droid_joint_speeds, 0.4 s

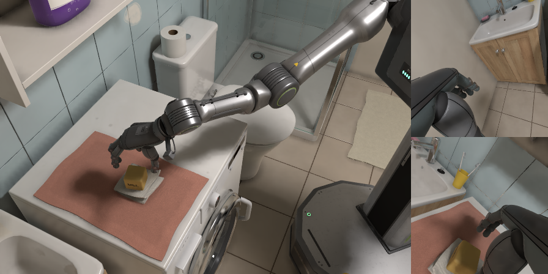R joints 63 0 47 -22 -73 46, 919 -144 115, 13 -6 -99, 88 -46 14, 88, tips 18 2 148, 29 109 149, 8 108 150, -12 47 78, -25 46 71. L joints 31 50 98 46 -88 14, 688 496 165, 0 0 -100, -100 0 0, 114, tips 18 13 147, 25 -124 148, 5 -124 149, -15 -125 145, -33 -123 122. Torso joints 761. Camera 957 555 992, -22 -63 -75, -95 33 1

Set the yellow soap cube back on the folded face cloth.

[-0.03, -0.02, -0.14, -0.04, 0.15, 0.07, 0.45, 0.000, 0.033, 0.000, -0.002, -0.037, 0.000, 0.000, -0.037, 0.000, 0.000, 0.000, 0.000, 0.000, 0.000, 0.000, 0.00, 0.00, 0.00, 0.00, 0.00, 0.00, 0.00, 0.000, 0.000, 0.000, 0.000, 0.000, 0.000, 0.000, 0.000, 0.000, 0.000, 0.000, 0.000, 0.000, 0.000, 0.000, 0.000]
